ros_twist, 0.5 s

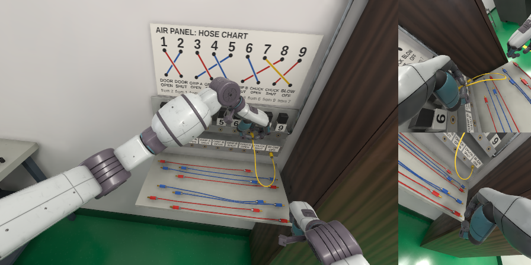R 714 -282 50, 14 -13 -98, 96 28 10, 3, tips 24 41 134, 27 75 136, 9 54 92. L 879 -39 236, 18 -4 -98, -49 86 -12, 0, tips 24 -45 133, 27 -72 136, 8 -56 79. Base. Camera 276 -102 708, 70 35 -63, 48 -88 4

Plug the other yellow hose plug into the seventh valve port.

right_twist: {linear: {x: 0.000, y: 0.000, z: 0.000}, angular: {x: 0.00, y: 0.00, z: 0.00}}
right_gripper: {position: 0.003}
right_thumb: {thumb_x: 0.000, thumb_y: 0.000, thumb_z: 0.000}
right_index: {index_x: 0.000, index_y: 0.000, index_z: 0.000}
right_middle: {middle_x: 0.000, middle_y: 0.000, middle_z: 0.000}
left_twist: {linear: {x: 0.036, y: 0.011, z: -0.050}, angular: {x: -0.02, y: 0.09, z: -0.01}}
left_gripper: {position: 0.000}
left_thumb: {thumb_x: 0.000, thumb_y: 0.000, thumb_z: 0.000}
left_index: {index_x: 0.000, index_y: 0.000, index_z: 0.000}
left_middle: {middle_x: 0.000, middle_y: 0.000, middle_z: 0.000}
cmd_vel: {linear: {x: 0.000, y: 0.000}, angular: {z: 0.000}}
